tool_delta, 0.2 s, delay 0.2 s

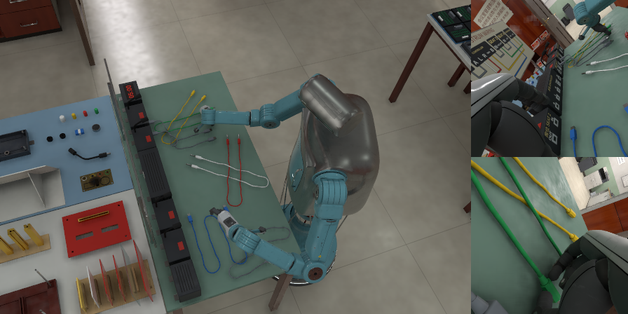R -47 1797 1379, 30 94 17, -40 -3 92, 8, tips 17 30 106, 18 63 107, 6 43 74. L 23 1612 727, -18 96 23, 59 29 -75, 96, tips 15 12 123, 21 -106 124, 4 -106 125. Base. Camera 1795, 4 84 54, 100 -4 0

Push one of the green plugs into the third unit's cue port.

R500499502500500501492t500505500i500494500m500500500 L500500500 B500500500
